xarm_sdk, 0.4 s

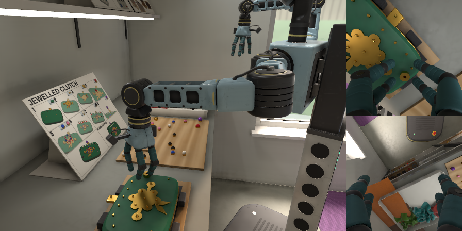R 365 -247 327, 0 0 -100, 0 100 0, 112, tips 19 -66 131, 19 66 131, -19 66 131, -19 -66 131. L 264 607 89, 0 3 -100, 96 -28 -1, 29, tips 18 23 131, 19 -23 131, -19 -23 131, -19 23 131. Base. Camera -167 1001 476, 58 -73 -36, -78 -62 0
right.set_servo_cartesian([364.9, -247.4, 327.1, 180.0, -0.1, -180.0])
right.set_gripper_position(850)
right.move_thumb(18.6, -65.8, 131.2)
right.move_index(18.6, 65.7, 131.2)
right.move_middle(-18.6, 65.7, 131.2)
right.move_ring(-18.6, -65.7, 131.2)
left.set_servo_cartesian([264.1, 607.0, 89.0, -179.7, -2.0, 73.6])
left.set_gripper_position(223)
left.move_thumb(18.5, 22.9, 130.8)
left.move_index(18.6, -22.7, 131.4)
left.move_middle(-18.6, -22.8, 131.2)
left.move_ring(-18.6, 22.8, 131.0)
base.move(0.0, 0.0, 0.0)

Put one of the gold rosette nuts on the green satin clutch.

right.set_servo_cartesian([364.8, -247.6, 327.1, 179.9, -0.1, -180.0])
left.set_servo_cartesian([264.2, 605.8, 85.4, -179.8, -2.1, 73.2])
left.set_gripper_position(137)
left.move_thumb(18.5, 17.9, 129.9)
left.move_index(18.6, -13.7, 129.4)
left.move_middle(-18.6, -13.8, 129.2)
left.move_ring(-18.6, 13.8, 129.0)
base.move(-0.1, 0.1, 0.0)
